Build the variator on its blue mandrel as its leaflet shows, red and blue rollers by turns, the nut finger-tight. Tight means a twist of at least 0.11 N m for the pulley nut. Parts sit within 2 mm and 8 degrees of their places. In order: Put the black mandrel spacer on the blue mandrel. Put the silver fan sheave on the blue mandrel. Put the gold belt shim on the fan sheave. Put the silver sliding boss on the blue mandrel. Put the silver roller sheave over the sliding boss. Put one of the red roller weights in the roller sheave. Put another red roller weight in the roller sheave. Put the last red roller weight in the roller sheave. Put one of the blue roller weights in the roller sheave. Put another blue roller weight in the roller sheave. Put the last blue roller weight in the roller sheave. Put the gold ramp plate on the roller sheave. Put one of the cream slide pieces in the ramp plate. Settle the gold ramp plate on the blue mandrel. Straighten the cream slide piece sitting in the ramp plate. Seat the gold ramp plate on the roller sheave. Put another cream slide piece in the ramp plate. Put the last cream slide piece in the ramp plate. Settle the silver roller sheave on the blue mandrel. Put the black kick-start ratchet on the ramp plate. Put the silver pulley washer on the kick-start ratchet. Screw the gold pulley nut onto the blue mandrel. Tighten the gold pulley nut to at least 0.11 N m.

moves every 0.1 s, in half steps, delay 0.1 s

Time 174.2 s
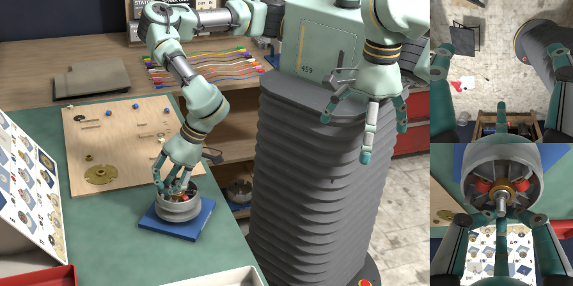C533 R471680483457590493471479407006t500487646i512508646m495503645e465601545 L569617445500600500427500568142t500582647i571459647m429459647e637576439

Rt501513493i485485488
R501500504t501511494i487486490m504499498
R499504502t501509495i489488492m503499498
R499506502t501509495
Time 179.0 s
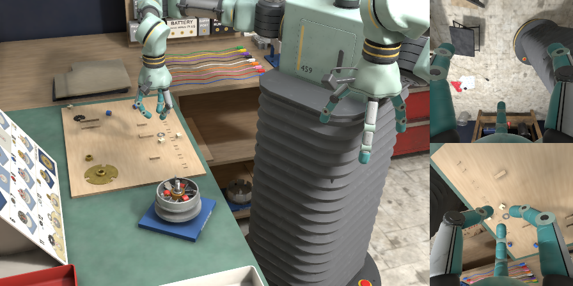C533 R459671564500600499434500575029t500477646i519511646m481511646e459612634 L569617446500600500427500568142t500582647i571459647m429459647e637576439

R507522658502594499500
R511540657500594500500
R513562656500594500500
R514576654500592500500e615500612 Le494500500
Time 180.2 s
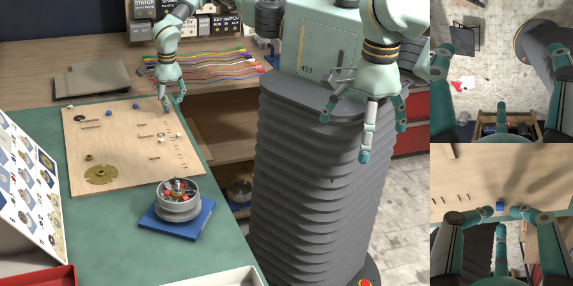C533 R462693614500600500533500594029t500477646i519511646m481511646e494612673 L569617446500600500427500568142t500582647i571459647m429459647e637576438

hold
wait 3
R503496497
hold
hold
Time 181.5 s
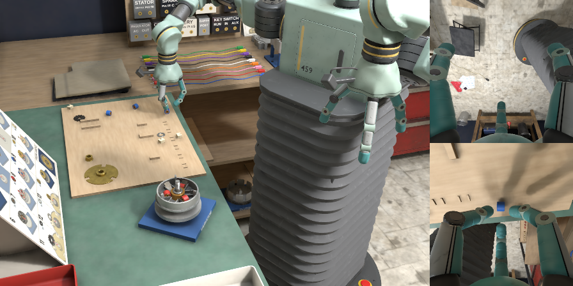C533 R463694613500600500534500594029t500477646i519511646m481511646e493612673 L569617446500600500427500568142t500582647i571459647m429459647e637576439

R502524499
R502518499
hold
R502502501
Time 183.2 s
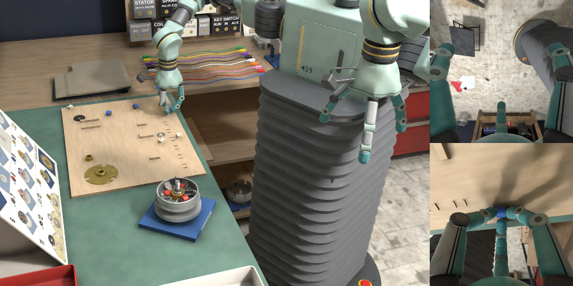C533 R463698613500600500535500594013t500482646i514508647m491506647e492613672 L569617446500600500427500568142t500582647i571459647m429459647e637576439

Rm504497500
Rm505497500
Rt500505498i493495496m506497496
Rt500509497i488492494m510495493
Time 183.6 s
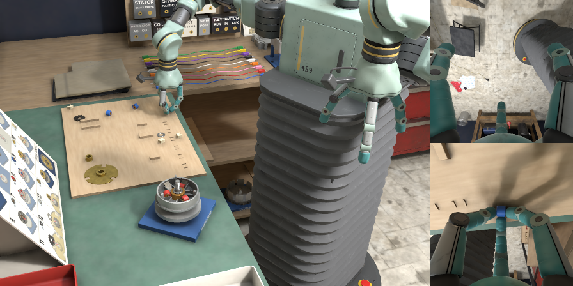C533 R463698613500600500535500594009t500483646i513508647m496502646e492613672 L569617446500600500427500568142t500582647i571459647m429459647e637576439

R502494499t500506498i491495496m505497496
R502490499t500507498i492495496m505497497
R502480501t500508497i490493495m506497496
R502468501t500509496i490492494m507496495e512504507
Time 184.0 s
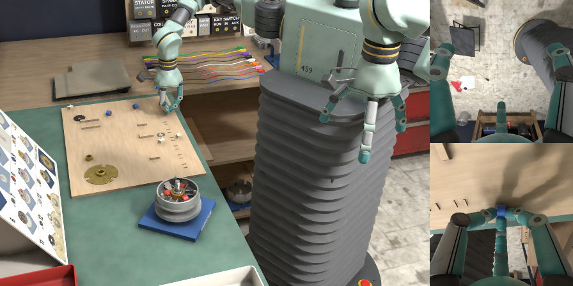C533 R463697613500600500535500594006t500485646i511508646m497502645e492612672 L569617446500600500427500568142t500582647i571459647m429459647e637576439

R502464501m508496495e510502508
R502468499i489492494
R502478499i489492493
Rt500509495i489491493m508495495
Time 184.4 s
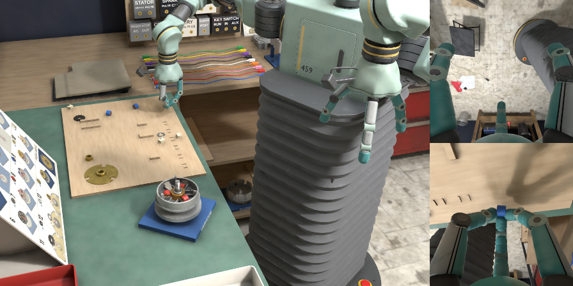C533 R463692613500600500535501594005t500485646i511508646m497502645e494613673 L569617446500600500427500568142t500582647i571459647m429459647e637576438

hold
Rt500510495i488491493
Rm508495494
Ri488490492
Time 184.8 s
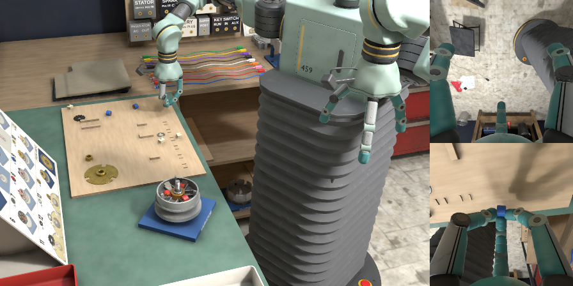C533 R463692613500600500535500594005t500485646i511508646m497501645e494612673 L569617446500600500427500568142t500582647i571459647m429459647e637576438

R502494499t500511495m509495494
R501482489i487490491
R502464475499500498500t500511494i487489491
R499434440501500496500t500512494
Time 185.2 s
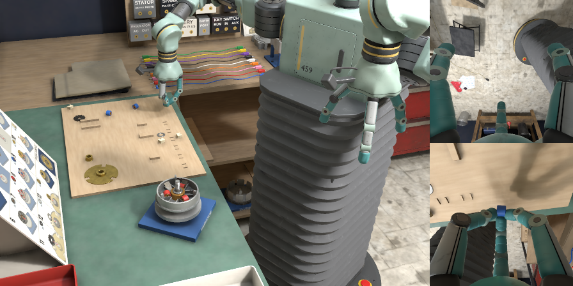C533 R463690612500600500535500594004t500485646i510507646m497501644e493612673 L569617446500600500427500568142t500582647i571459647m429459647e637576438

R498406407502500491500
R496394375503498489500i486489491m510495494
R497398356502498485500
R500426347504498484500
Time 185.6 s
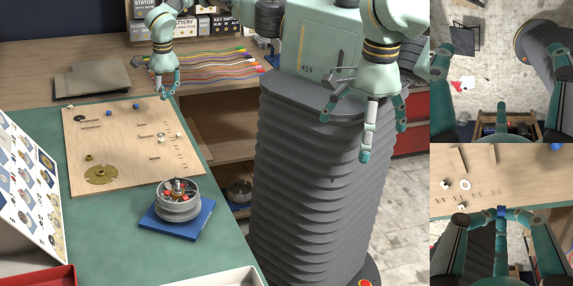C533 R462674593506600501535497594004t500485646i510507646m497501644e478612660 L569617446500600500427500568142t500582647i571459647m429459647e637576438

R504456344504498484500
R508480345502498485500
R513492346502500483500e413500343
R517496348502500485500
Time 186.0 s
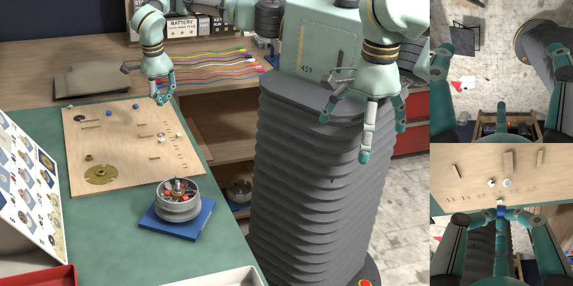C533 R462669567515599503533492594004t500485646i510507646m498501644e459613636 L569617446500600500427500568142t500582647i571459647m429459647e637576438

R521496347502500485500i486488490m508495494
R528498350502498485500
R533498351502498485500
R539498351502498485500
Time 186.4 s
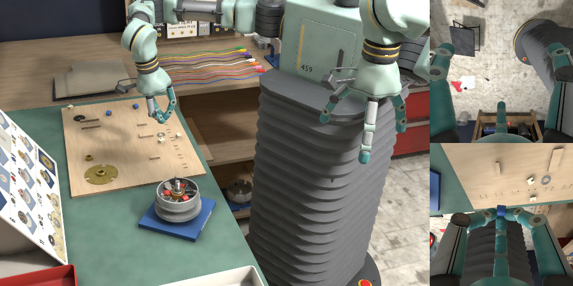C533 R466669541524597505532487594004t500485646i510507646m498501644e451613609 L569617446500600500427500568142t500582647i571459647m429459647e637575438

R543498352500500485500
R548498353500500485500
R553498356500500485500
R557498356502498485500t500513493i487487490m508496495
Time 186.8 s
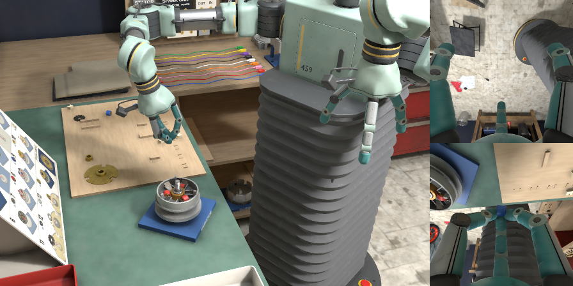C533 R474669516533594507530483594004t500485646i510507646m498501644e451616583 L569617446500600500427500568142t500582647i571459647m429459647e637575438

R557498358500498485500
R558498369501500487500
R553500382501500487500
R541506414
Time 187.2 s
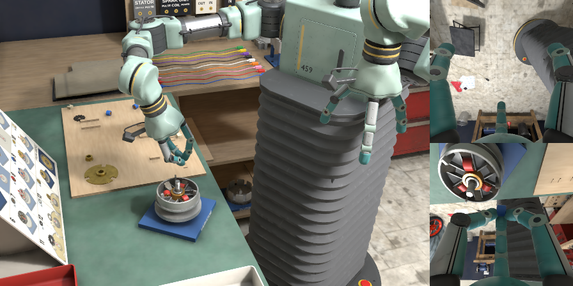C533 R484669493541591509528479594004t500485646i510507646m498501644e457617559 L569617445500600500427500568142t500582647i571459647m429459647e637575438

R527514445498500494500m507496496
R514512474
hold
hold
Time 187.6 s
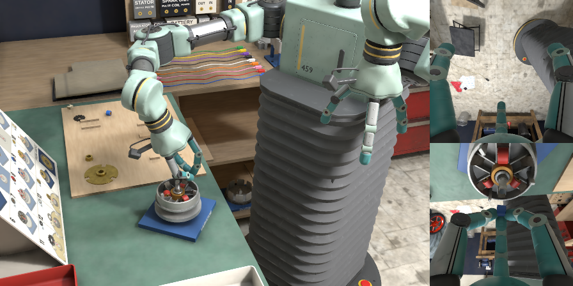C533 R487671485543590508527478594004t500485646i510507646m498501645e461618551 L569617445500600500427500568142t500582647i571459647m429459647e637575438

hold
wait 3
R500498506i487486490
hold
R500498506
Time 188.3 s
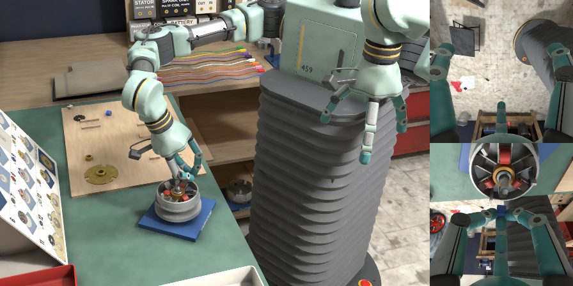C533 R487671486543590508527479594004t500485646i510507646m498501645e461618552 L569617445500600500427500568142t500582647i571459647m429459647e637575438

hold
hold
hold
R501506504502498499500
R502514506
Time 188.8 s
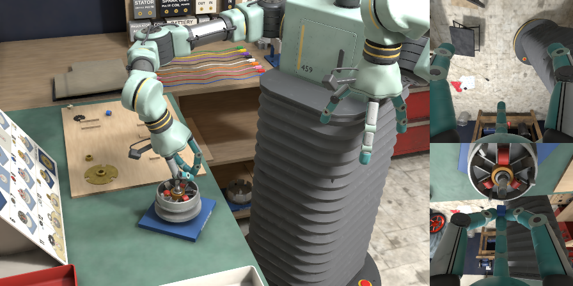C533 R487671486543590508527478594004t500485646i510507646m498501645e461619552 L569617445500600500427500568142t500582647i571459647m429459647e637575438

R502530506
R501540504500498500500
R501540504i487485489m506497496
R501530502
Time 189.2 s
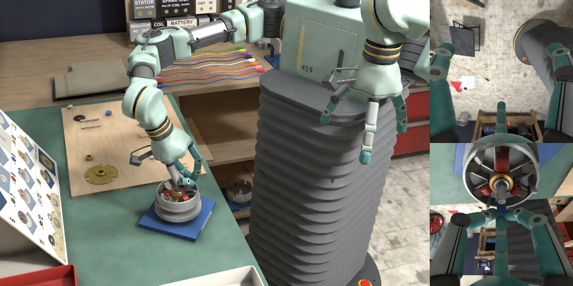C533 R487677486543590510525478594004t500485646i511507646m498501644e462622551 L569617445500600500427500568142t500582647i571459647m429459647e637575438

R501516502
R501506502
hold
hold
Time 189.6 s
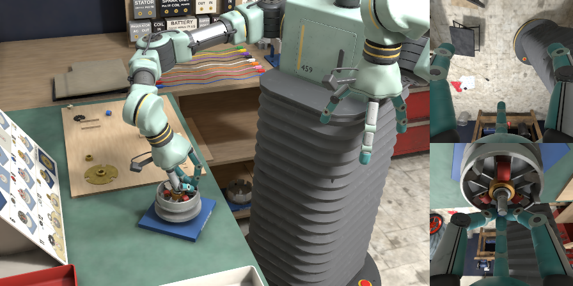C533 R487680486543590510525478594004t500485646i511507646m498501644e462623551 L569617445500600500427500568142t500582647i571459647m429459647e637575438

Rt499514492
hold
R501500504
R499502504499500502500
R499506504
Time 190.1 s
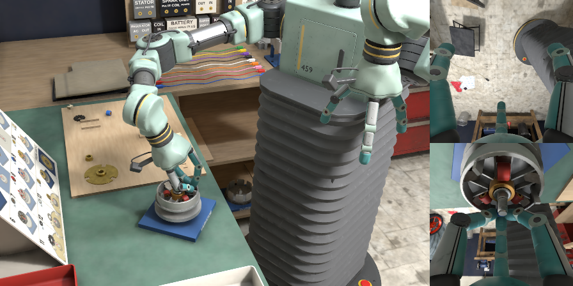C533 R487680486543590510525478594004t500485645i511507646m498501644e462623551 L569617445500600500427500568142t500582647i571459647m429459647e637575438

R499508502
R501506502
hold
Rt500507496i493492495m503498498
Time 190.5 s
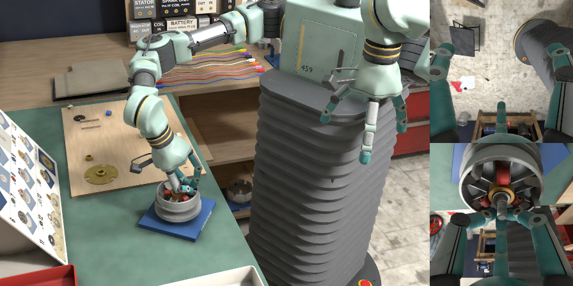C533 R487682486542590509526478594004t500485645i511507646m498501644e462624551 L569617445500600500427500568142t500582647i571459647m429459647e637575438

Rt500501500i499500500m501500500
R501498504t500499500i501501500m499501500
Rt500498500i502501500m497502500
Rt500497500i502501500
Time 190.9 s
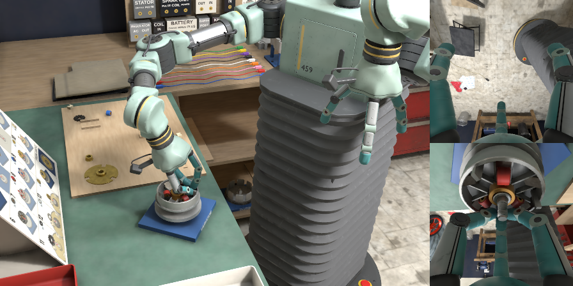C533 R487682486542590509526478594007t500484646i512509646m497502645e462624552 L569617445500600500427500568142t500582647i571459647m429459647e637575438

hold
hold
Ri502500500m491505501
Rt500501500
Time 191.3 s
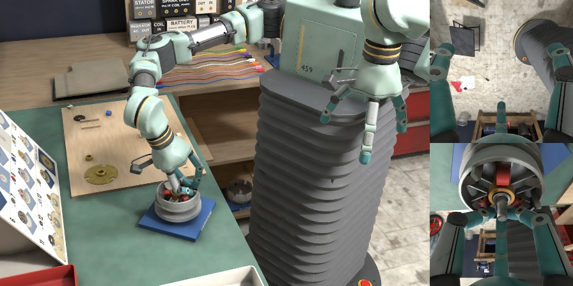C533 R487682486542590509526478594012t500481646i513509646m494503644e462624552 L569617445500600500427500568142t500582647i571459647m429459647e637575438

Ri502500500m491505502
hold
R501494502t500500501m497502501
R501488504
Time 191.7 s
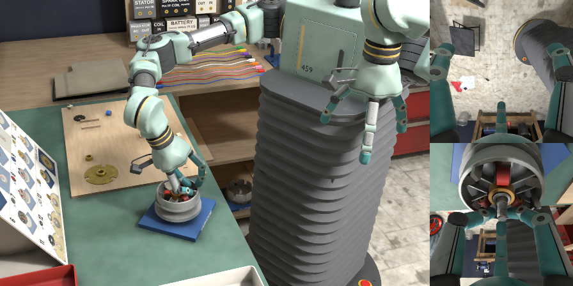C533 R487682486542590509526478594019t500482646i515509646m485508646e462624552 L569617445500600500427500568142t500582647i571459647m429459647e637575438

R503478503499502504500
R505470505496502516500t500496500i504502500m496502500
R509460504492500533500
R514458505488500549500
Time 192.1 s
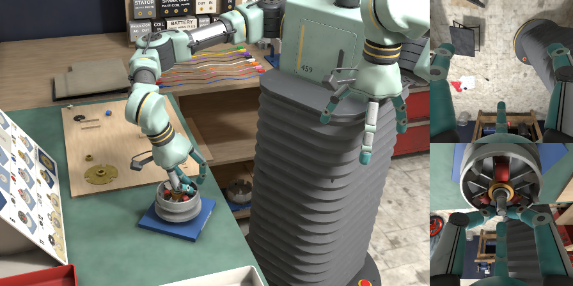C533 R487679486538592508527481594023t500480647i517510646m483510646e461621553 L569617445500600500427500568142t500582647i571459647m429459647e637575438

R518460506486500557500
R516468506488500555500
R514476505490500542500
R507486504495500526500
